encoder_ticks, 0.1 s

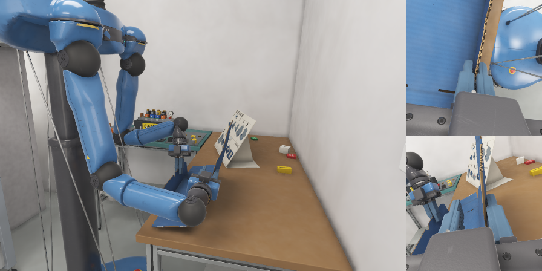R joints 23 6 85 96 -104 -79, 478 -151 170, 15 98 9, 98 -14 -14, 34. L joints -7 -18 130 26 -103 -81, 325 89 60, 6 -44 -90, -99 9 -11, 7. Torso joints 718. Base. Camera 513 -944 507, -8 96 -25, 100 9 3
2310,2121,3020,3141,864,1152,34,1964,1847,3525,2342,873,1124,7,718,0,0,2048

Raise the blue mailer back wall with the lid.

2321,2095,3073,3120,844,1105,36,1959,1816,3544,2334,918,1112,0,718,0,0,2048
